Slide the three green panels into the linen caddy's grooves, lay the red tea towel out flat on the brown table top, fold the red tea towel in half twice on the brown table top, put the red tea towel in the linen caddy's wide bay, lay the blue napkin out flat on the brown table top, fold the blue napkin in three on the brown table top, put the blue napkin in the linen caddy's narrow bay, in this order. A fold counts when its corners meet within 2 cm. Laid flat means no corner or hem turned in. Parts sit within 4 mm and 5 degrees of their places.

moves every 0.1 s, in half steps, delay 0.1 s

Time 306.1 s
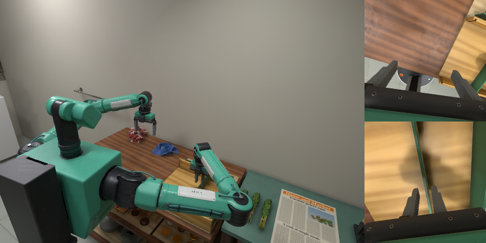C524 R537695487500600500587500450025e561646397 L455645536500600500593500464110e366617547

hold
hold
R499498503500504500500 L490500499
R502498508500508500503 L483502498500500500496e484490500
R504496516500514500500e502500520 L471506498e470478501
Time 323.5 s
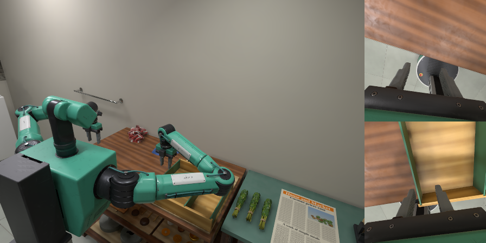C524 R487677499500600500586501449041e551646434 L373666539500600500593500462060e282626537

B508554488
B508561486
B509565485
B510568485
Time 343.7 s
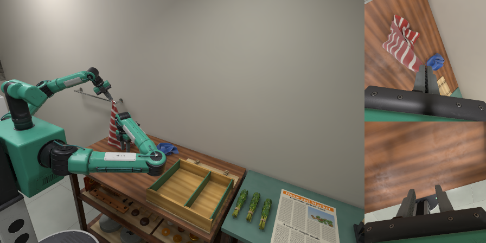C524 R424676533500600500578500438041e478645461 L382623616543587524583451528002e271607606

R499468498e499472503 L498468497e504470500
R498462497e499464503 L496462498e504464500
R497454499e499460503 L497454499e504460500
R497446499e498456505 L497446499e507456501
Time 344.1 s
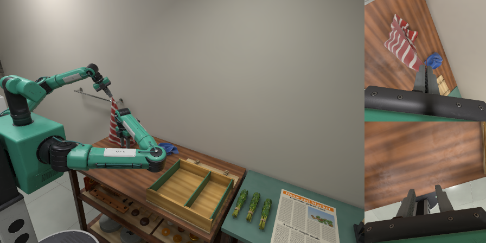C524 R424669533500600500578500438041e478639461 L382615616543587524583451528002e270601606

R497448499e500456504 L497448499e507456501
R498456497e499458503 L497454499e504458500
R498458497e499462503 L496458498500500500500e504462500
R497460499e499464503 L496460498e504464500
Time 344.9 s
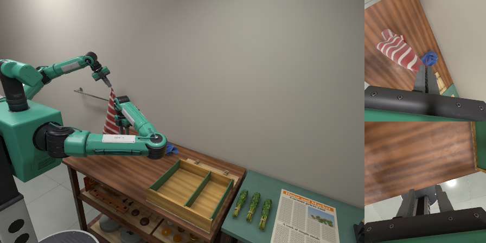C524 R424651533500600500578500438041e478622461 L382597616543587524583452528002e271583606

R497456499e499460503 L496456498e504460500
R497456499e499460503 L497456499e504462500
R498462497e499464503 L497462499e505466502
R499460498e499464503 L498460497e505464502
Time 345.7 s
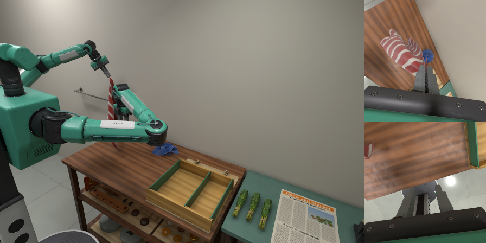C524 R424633533500600500578500438041e478605461 L382580616543587524583451528002e271566606

R497462499e499464503 L497460499e504464502
R499456498e499458503 L496458498e503458501
R499454498e499458503 L496456498e504458500
R496458498e499462503 L496458498e504462500
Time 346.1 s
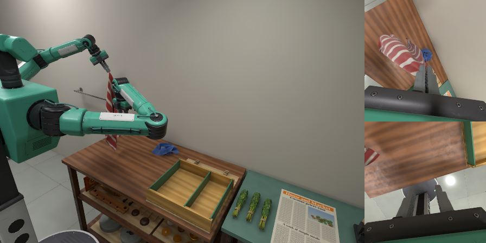C524 R424625533500600500578500438041e478596461 L382571616543587524583452528002e271557606

R496462498e499464503 L498460497e505464502
R497460499e499460503 L499458498e505462502
R497458499e499460503 L497458499e503460501
R497462499e499462503 L496464498e501464502
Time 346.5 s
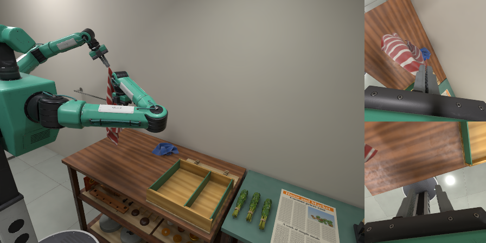C524 R424616533500600500578500438041e478587461 L382563616543587524583451528002e271549606

R496472498e500470500 L496472498e501470502
R496482498 L496482498
Re499494503 Le504496502
L497496499
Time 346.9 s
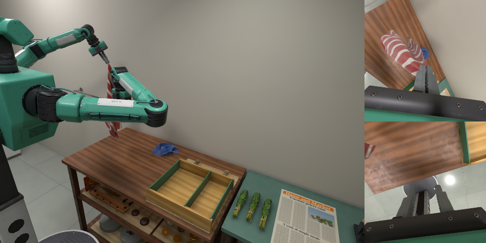C524 R424612532500600500578500438041e478581461 L382558615543587524583451528002e270542606

hold
R499498498
hold
hold
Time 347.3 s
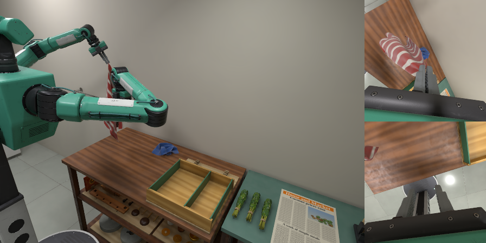C524 R424612533500600500578500438041e478581461 L382558616543587524583451528002e270542606

hold
hold
hold
hold
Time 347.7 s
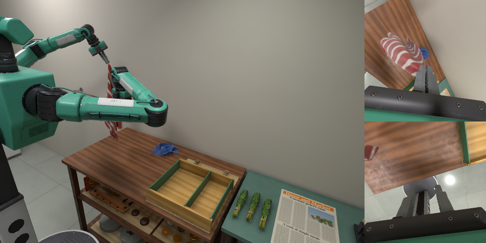C524 R424612533500600500578500438041e478581461 L382558616543587524583451528002e270542606

hold
hold
hold
hold
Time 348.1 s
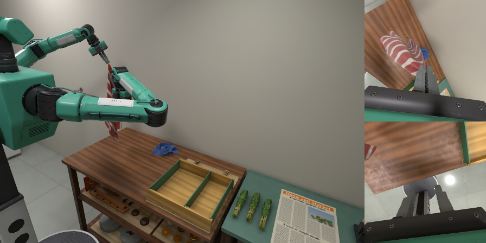C524 R424612533500600500578500438041e478581461 L382558616543587524583451528002e270542606

hold
hold
hold
hold
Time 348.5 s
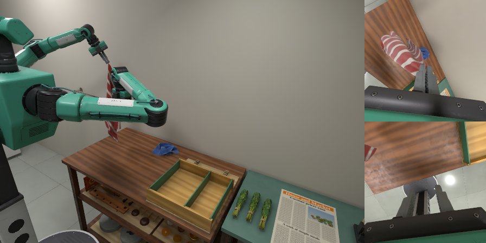C524 R424612533500600500578500438041e478581461 L382558616543587524583451528002e270542606

hold
hold
hold
hold
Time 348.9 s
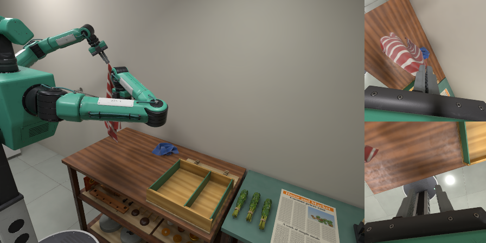C524 R424612533500600500578500438041e478581461 L382558616543587524583451528002e270542606

hold
hold
hold
hold
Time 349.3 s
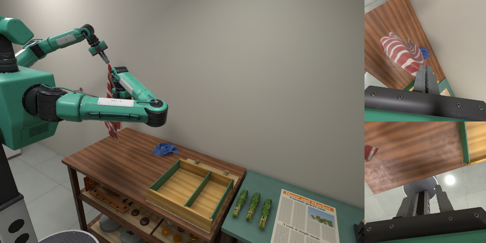C524 R424612533500600500578500438041e478581461 L382558616543587524583451528002e270542606

hold
hold
hold
hold
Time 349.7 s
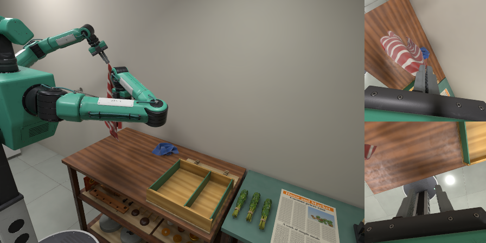C524 R424612533500600500578500438041e478581461 L382558616543587524583451528002e270542606

hold
hold
hold
hold
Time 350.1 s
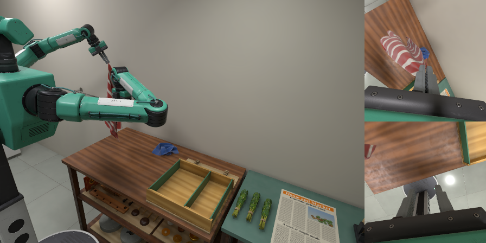C524 R424612533500600500578500438041e478581461 L382558616543587524583451528002e270542606

hold
hold
hold
hold
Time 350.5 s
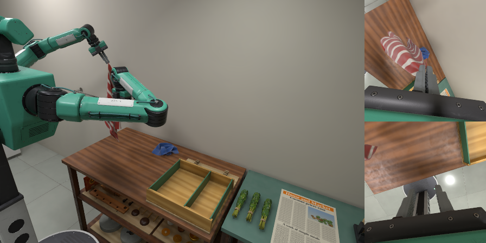C524 R424612533500600500578500438041e478581461 L382558616543587524583451528002e270542606

hold
hold
hold
hold
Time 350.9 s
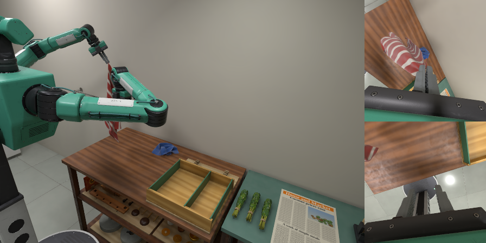C524 R424612533500600500578500438041e478581461 L382558616543587524583451528002e270542606

hold
hold
hold
hold
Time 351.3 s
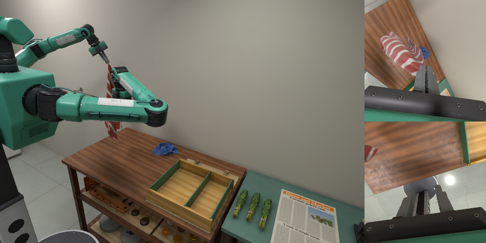C524 R424612533500600500578500438041e478581461 L382558616543587524583451528002e270542606

hold
hold
hold
hold
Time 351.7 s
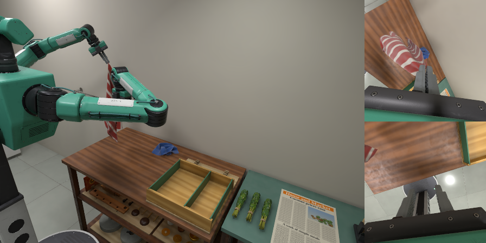C524 R424612533500600500578500438041e478581461 L382558616543587524583451528002e270542606

hold
hold
hold
hold
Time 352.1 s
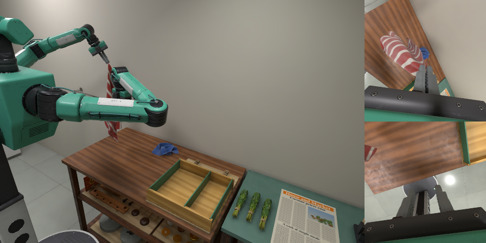C524 R424612533500600500578500438041e478581461 L382558616543587524583451528002e270542606

hold
hold
hold
hold
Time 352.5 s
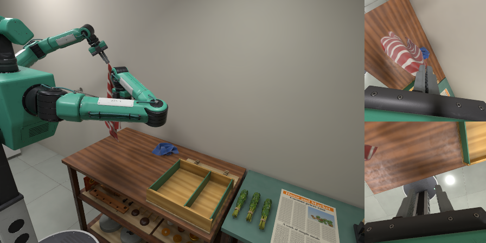C524 R424612533500600500578500438041e478581461 L382558616543587524583451528002e270542606

hold
hold
hold
hold
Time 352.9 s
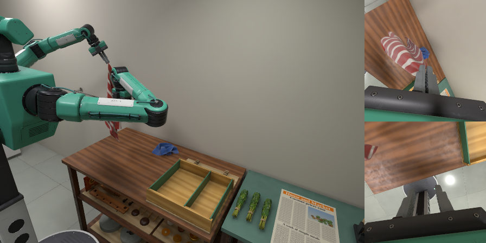C524 R424612533500600500578500438041e478581461 L382558616543587524583451528002e270542606

hold
hold
hold
hold
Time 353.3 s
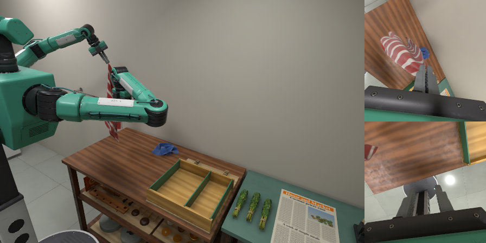C524 R424612533500600500578500438041e478581461 L382558616543587524583451528002e270542606

hold
hold
hold
hold
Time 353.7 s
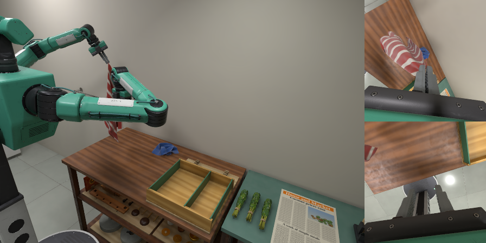C524 R424612533500600500578500438041e478581461 L382558616543587524583451528002e270542606

hold
hold
hold
hold
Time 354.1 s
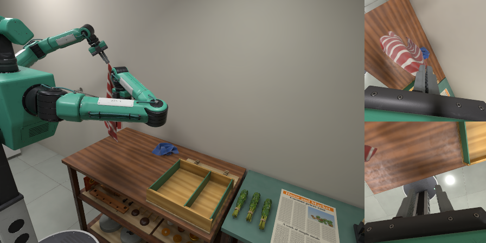C524 R424612533500600500578500438041e478581461 L382558616543587524583451528002e270542606

hold
hold
hold
hold
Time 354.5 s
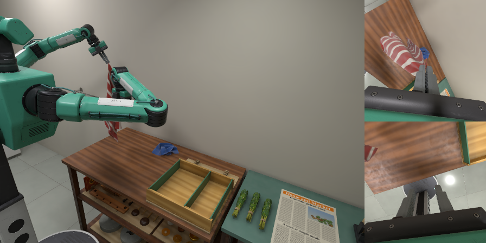C524 R424612533500600500578500438041e478581461 L382558616543587524583451528002e270542606

hold
hold
R496500500501502502500
R494504501502504503500
R493508504501508506500 L496498498500498500500
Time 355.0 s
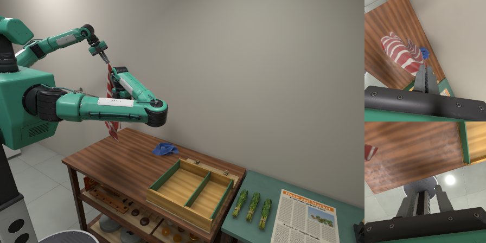C524 R424612533499600501578501437041e478581460 L382558616543587524583451528002e270542606

R490512506501512511500 L498498497500496500500
R487518510503518514500 L498500497500494500500
R485522511505520518500 L497500495500492500500
R485522513506522519500 L495500496500492500500
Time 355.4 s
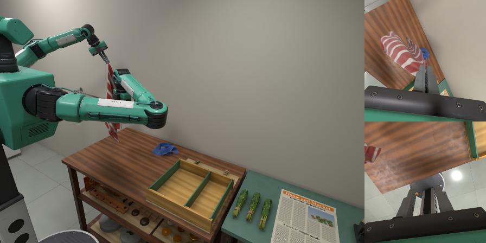C524 R422615535492600502572507431041e478583459 L382558616542587525582452530002e271542606

R483524514505524520503 L495498496500492500500
R483524514505524520500 L495498496500490500500
R484524516505522520496 L494500494502488499500
R484522516506522519500 L494500494502486499500
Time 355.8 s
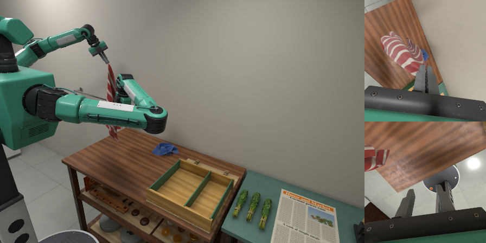C524 R419620538478597508557519420044e478587455 L381558615540587527580452536002e271541606

R484522516506522519500 L494500494500484500500
R484522516506522519500 L494500494500484500500
R484522516505524520500 L493500492500484500500
R484522516505524520500 L493500492499482498500
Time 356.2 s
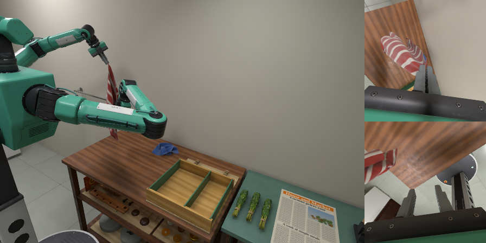C524 R416625542466593516540530413040e477591451 L381559614537587532576452544002e272539605

R486522515505524520500 L493500492499480498500
R486522515506522519503 L493502492500478500500
R484522516506522519500 L492502491500478500500
R485522518506524519496 L492502491500476500500
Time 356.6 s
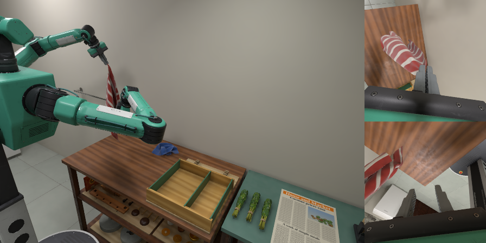C524 R414631545457586526519537409043e476595447 L380559613532587537568451555002e274537604

R487522517505524520500 L491500492500476500500
R487522517505522520500 L492500491500476500500
R487522517506522519500 L492502491500476500500
R487522517506524519500 L492502491500476500500
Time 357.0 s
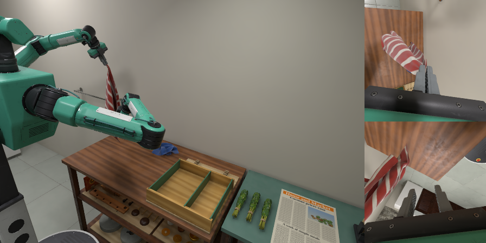C524 R411636549450578537497541409039e475599443 L379560611525587542557452566002e276535603

R486520515505524520500e496512489 L490502490500476500500
R487520517505522520500 L491502489500476500500
R488522516506522519503 L491502489500476500500
R487522517506522519500 L492502491500474500500
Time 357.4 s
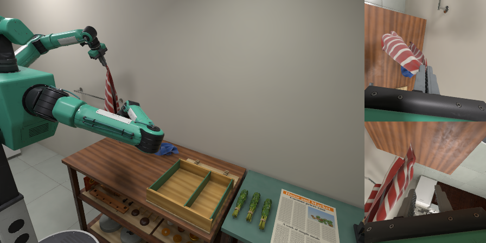C524 R409641553446569548476542413039e474602440 L378561609517587546545452575002e279533602

R487520517505524520500 L492502491500474500500e517486490
R487522517505524520496 L491502489500476500500
R488522516505522518500 L491502489500476500500e514478488
R488520516505522518500 L490502490500476500500e512468481
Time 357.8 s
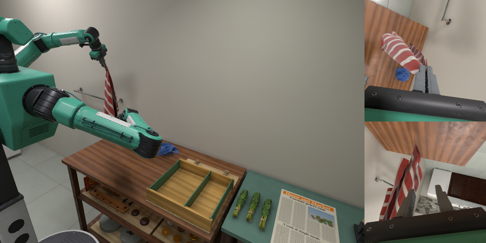C524 R407646557446558560455540420038e473607438 L377562607509587548530452582002e283530600

R487520517505524520500 L490500490502478499500
R488522516505524520500 L491500489500480500500e513476483
R489522518506524519500 L492500491500480500500e511468480
R489522518506524519500 L493500492500480500500
